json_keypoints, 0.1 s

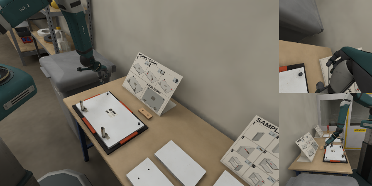R 569 -156 964, 5 -27 -96, 100 3 4, 32, tips 16 15 112, 15 80 114, 6 43 73. Base. Camera -227 -545 1562, 77 14 -62, 26 -96 10
{"arm": {"points": [563.5, -124.3, 1079.2, 543.3, -157.0, 962.6, 595.0, -155.6, 964.8], "thumb": [15.5, 15.0, 111.6], "index": [15.2, 80.2, 114.3], "middle": [6.3, 43.2, 72.9]}, "base": [0.0, 0.0, 0.000]}

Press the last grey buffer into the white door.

{"arm": {"points": [561.7, -124.4, 1088.2, 524.3, -157.2, 971.0, 609.6, -154.8, 974.2], "thumb": [16.5, -11.0, 123.6], "index": [15.4, 102.7, 124.5], "middle": [6.3, 43.0, 74.1]}}
